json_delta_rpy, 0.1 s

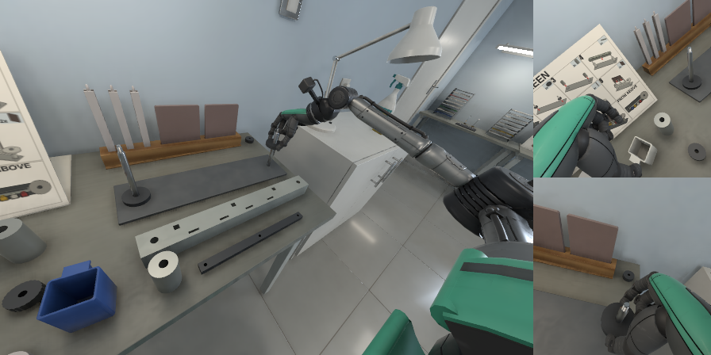R 616 -397 105, 5 37 -93, 99 -14 0, 29, tips 15 16 124, 15 76 125, 6 44 63, -10 43 56, -22 42 51. L 500 221 192, -2 -14 -99, -99 17 -1, 43, tips 15 -7 124, 15 -87 125, 6 -43 74, -10 -41 66, -21 -39 60. Base. Head -35 22. Camera 239 -53 366, 57 -53 -63, -53 -82 21

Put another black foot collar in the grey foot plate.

{"right": {"position": {"x": -0.5, "y": -0.8, "z": -2.1}, "grip": 0.15}}
